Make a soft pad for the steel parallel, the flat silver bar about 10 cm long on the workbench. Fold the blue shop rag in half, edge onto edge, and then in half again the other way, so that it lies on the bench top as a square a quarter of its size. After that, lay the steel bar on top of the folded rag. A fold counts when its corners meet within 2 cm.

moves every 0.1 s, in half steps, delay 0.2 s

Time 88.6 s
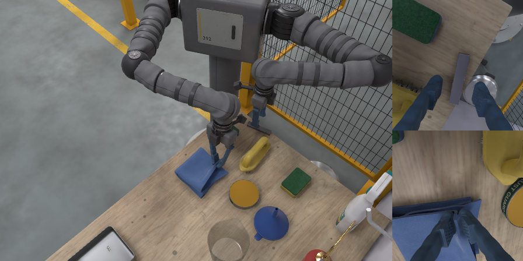C555 R507766394492596474575488434005e440697452 L548761439500600500548500588044e630691430

R502500496
R504498490
R505500484
R505500482
R503502488
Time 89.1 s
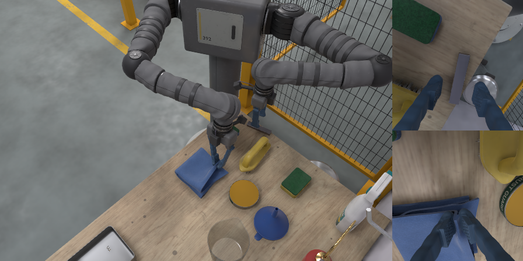C555 R508766392492596474574488434005e441697452 L548761439500600500548500588044e630691430

hold
R500500498
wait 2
R500510500
R502520500
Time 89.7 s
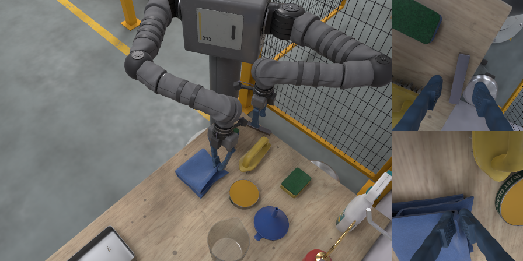C555 R508766390492596474575488434005e443697452 L548761439500600500548500588044e630691430

R502526500
R502526500
R500520500
R500514498500500500511
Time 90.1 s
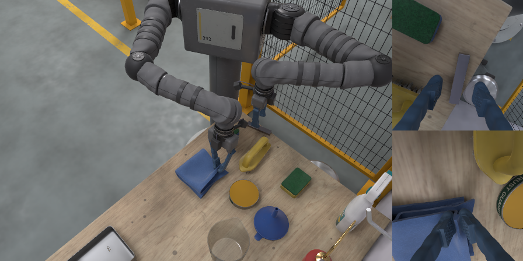C555 R508770390492596474574488434005e443699452 L548761439500600500548500588044e630691430

R504504496
R510500492500500500525
R514496489
R514496489500500500515
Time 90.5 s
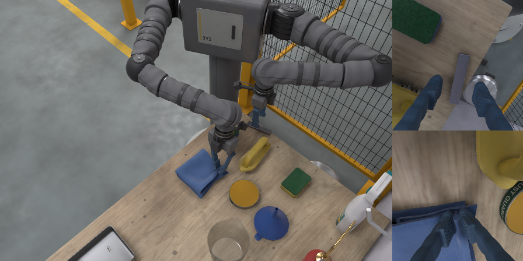C555 R509772390492596474574488434019e444700451 L548761439500600500548500588044e630691430

R510496492
R508496494
R506488498
R502480498
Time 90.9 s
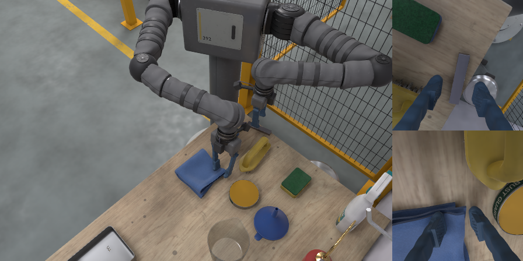C555 R511771388492596474574488434034e447700451 L548761439500600500548500588044e630691430

R500462498e498484500
R498450496
R498460498
hold
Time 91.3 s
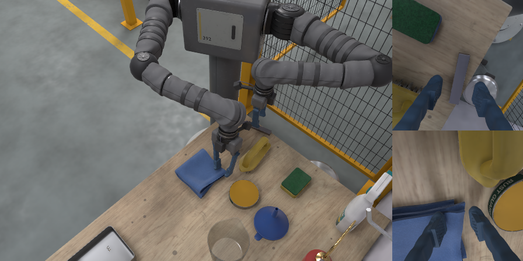C555 R511766388492596474575488434034e447697451 L548761439500600500548500588044e630691430

hold
hold
R479488521506494500500
R456478542510490500500
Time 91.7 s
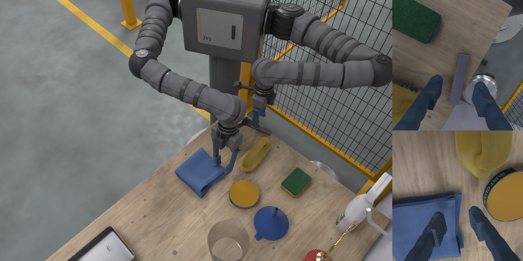C555 R511762388492596474574488434034e447695451 L548761439500600500548500588044e630691430

R433468557512486497500
R423466560514486497500 L500504500
R410464554514484497500 L508520498500504500500
R400462547516486499500e406478537 L516540495500506500500
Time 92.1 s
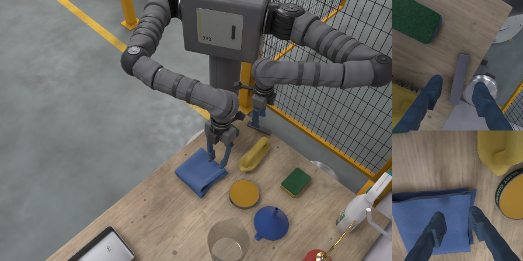C555 R503759395494597478578491439034e434691454 L548761439500600500548500588044e631691431

R394462541514486499500 L516554497500506500500
R394464537514486499503 L512556499500504500500
R393464533514486499500 L506550502
R393464529514488499504 L502540502498500500486
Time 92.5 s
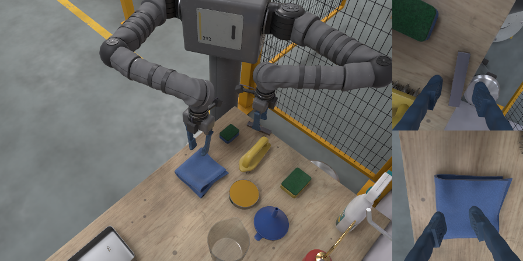C555 R486752403497599485583494445034e417687462 L550769439500600501551499586044e633695432

R395466527512490499500 L500526502
R395468525510490500500 L500512502500500500460
R397470519510492500500 L500502500500500500460
R397470515510492500504e450482546 L500500500500500500460
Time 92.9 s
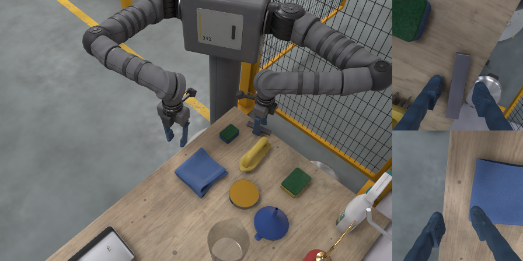C555 R464745409499600493588497452038e404682471 L550775439500600500551500586041e633697432

R398472511508492500500
R398474505506494500500
R400476501506494500500
R408478496
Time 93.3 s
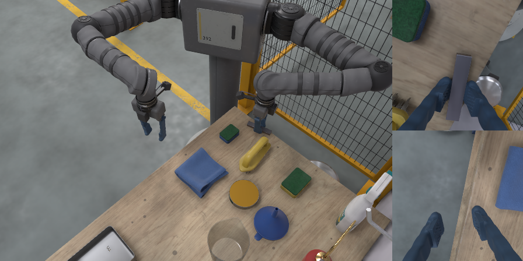C555 R448740411500600497590499456042e395679479 L550775439500600500551500586019e633697432

R436484497504496502500
R470492499502498502503
hold
R500500500
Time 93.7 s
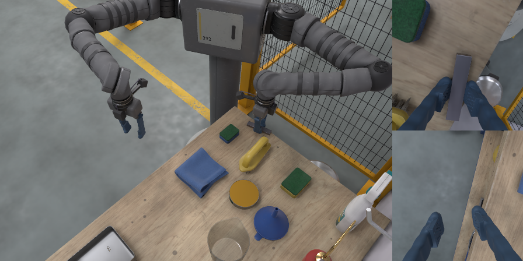C555 R433737411501600500591499459042e392676484 L550775439500600500551500586019e633697432

hold
hold
hold
hold
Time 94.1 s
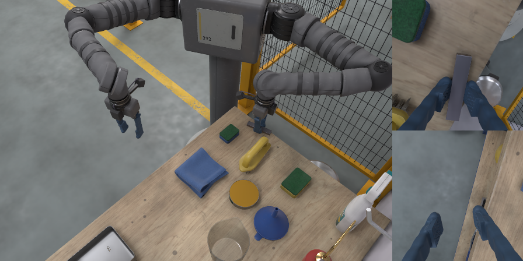C555 R433737411500600500591500459045e392676484 L550775439500600500551500586019e633697432

L494472498
L486444495
L465420488
L447416479
L426424467500502500500e426450454
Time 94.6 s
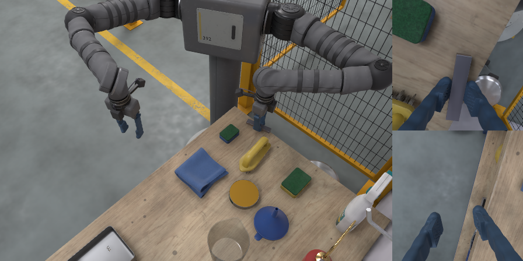C555 R433737411500600500591500459045e392676484 L548768438500600500551500586019e631694430

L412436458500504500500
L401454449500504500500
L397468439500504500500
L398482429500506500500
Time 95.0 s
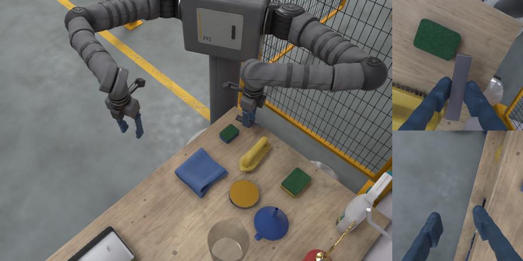C555 R433737411500600500591500459045e392676484 L533756431500600500552500585019e616686422

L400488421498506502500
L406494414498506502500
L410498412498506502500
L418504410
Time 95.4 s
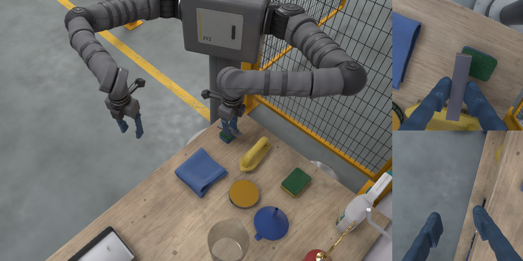C555 R433737411500600500591500459045e392676484 L515753418501600501555499583019e598683415

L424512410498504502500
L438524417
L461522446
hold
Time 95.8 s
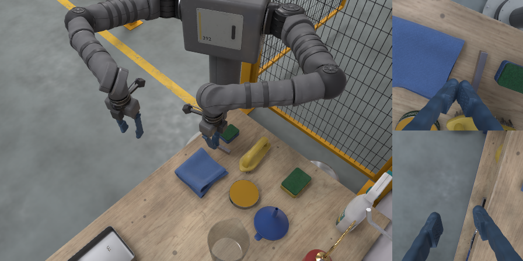C555 R433737411500600500591500459045e392676484 L501754402500600501557499582000e583683413

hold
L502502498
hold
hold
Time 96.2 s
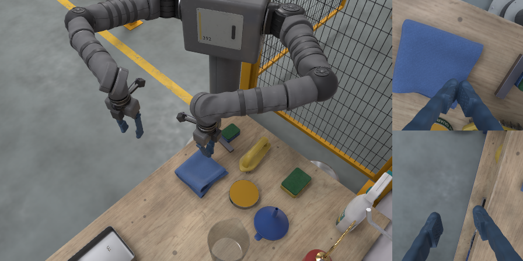C555 R433737411500600500591500459045e392676484 L499756399500600500557500582000e581684412

L527506523500512500525
L552512544500522500537
L577520562500530500500
L583528566500532500540
L579536564500530500500
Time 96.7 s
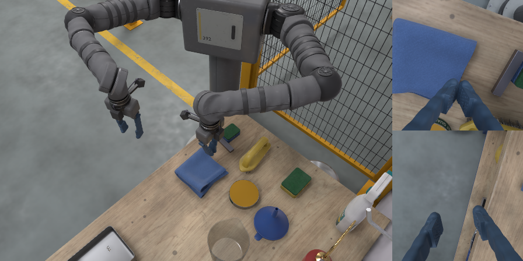C555 R433737411500600500591500459045e392676484 L506758405500600500566500575000e589685413

L569536557502524500500
L546526538502516498500
hold
hold
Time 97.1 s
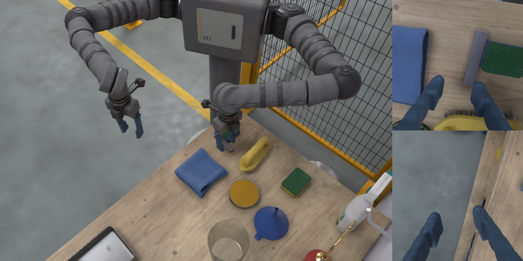C555 R433737411500600500591500459045e392676484 L518763414499600500576501565040e602687416

L500500500
hold
L500504500
L500526500
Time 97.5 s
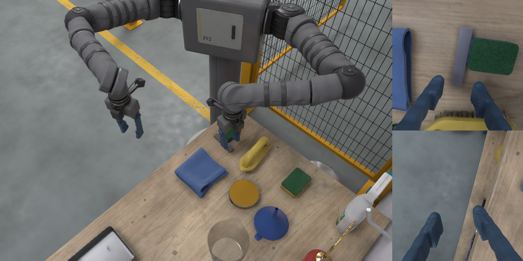C555 R433737411500600500591500459045e392676484 L520764416500600500578500563040e602687416

L500550500
L500560500
L500554498
L500532500
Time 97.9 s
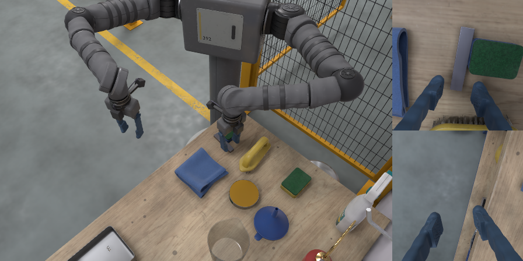C555 R433737411500600500591500459045e392676484 L520771416500600500578499563040e601691415

L500516500
hold
L500500500500500502490
hold
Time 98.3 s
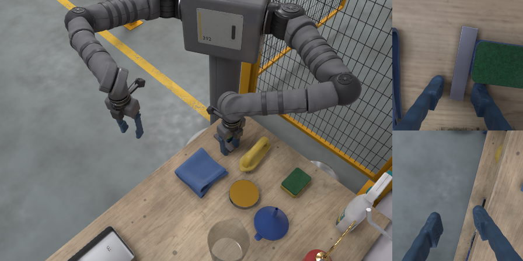C555 R433737411500600500591500459045e392676484 L520775416500600500578500563040e601693415

hold
hold
L500500500500500500470
hold
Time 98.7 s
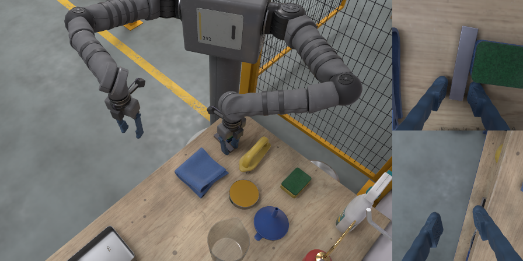C555 R433737411500600500591500459045e392676484 L520775416500600500578500563025e602693415

hold
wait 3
L500490500
L498478498
L494460494
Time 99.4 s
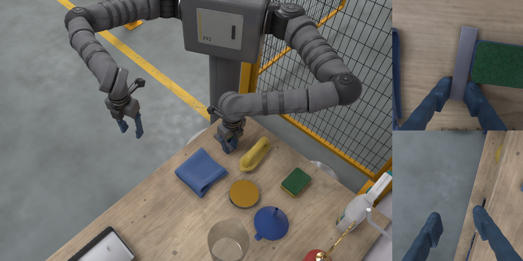C555 R433737411500600500591500459045e392676484 L520775416500600500578500563019e602693415

L490452490
L492460492
hold
hold
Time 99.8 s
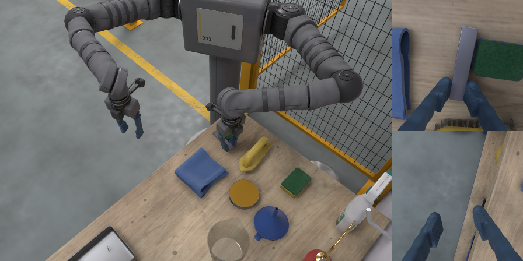C555 R433737411500600500591500459045e392676484 L518768414500600500578500563019e601689415

hold
L489482488500514500500
L481468479500530500500
L472462469500540500500
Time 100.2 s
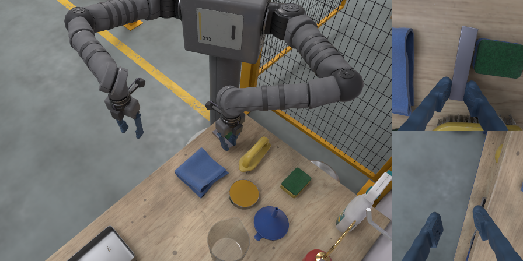C555 R433737411500600500591500459045e392676484 L517766413500600500580500559019e601688415

L470470465500544500500
L470480463500544500500
L466486462500544500500
L464492462500544500500
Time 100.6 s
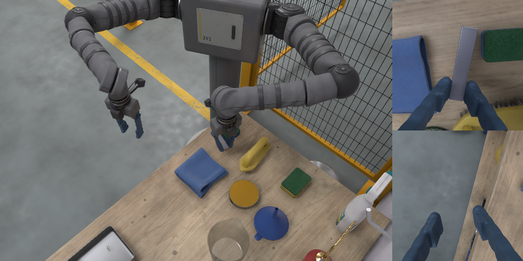C555 R433737411500600500591500459045e392676484 L512761407500600500593500536019e595684415

L462492460498544502500
L462494458498544502500
L462494458498542502500
L462496458500542500500
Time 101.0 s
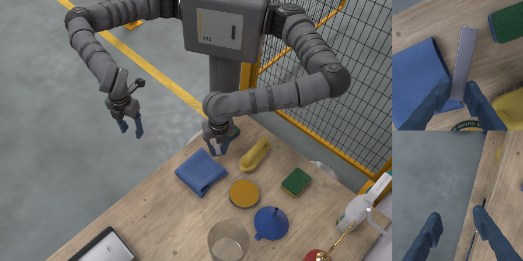C555 R433737411500600500591500459045e392676484 L506760401500600500599500512019e588682414

L462498460500544500500
L462500460500544500500
L460502460500544500500
L460506462500544500500
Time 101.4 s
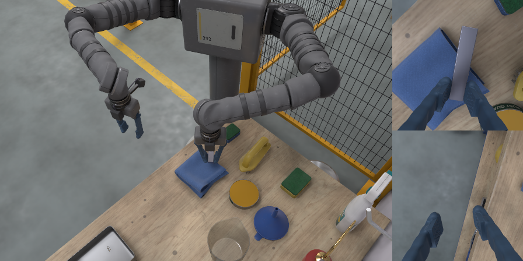C555 R433737411500600500591500459045e392676484 L498760393500600500598500482019e580681413

L460510462498544500500
L462514464498544500500
L464516466498542500500
L469528471500540500500
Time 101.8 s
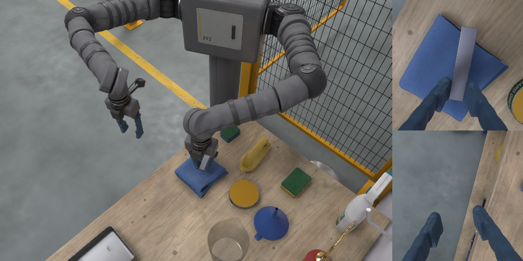C555 R433737411500600500591500459045e392676484 L491762386500600500590500456019e570682413

L475540481500536502500
L486548491500524502500
L494542494
L498528498
